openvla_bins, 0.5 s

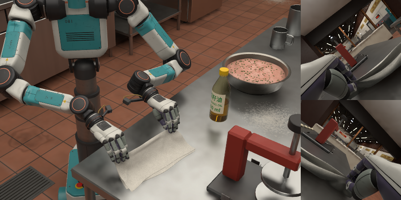R -89 186 1276, 37 92 15, 57 -10 -82, 0, tips 16 45 119, 21 60 122, 5 59 122, -12 54 119, -27 56 107. L 72 107 1396, 35 93 12, -57 11 82, 0, tips 15 -40 122, 21 -53 121, 4 -50 123, -12 -48 120, -28 -50 106. Camera 914, 1 -84 -55

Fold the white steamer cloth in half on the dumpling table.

102 130 165 124 131 124 0 128 128 128 128 128 128 128 128 128 128 128 128 128 128 128 101 130 165 124 131 124 0 128 128 128 128 128 128 128 128 128 128 128 128 128 128 128
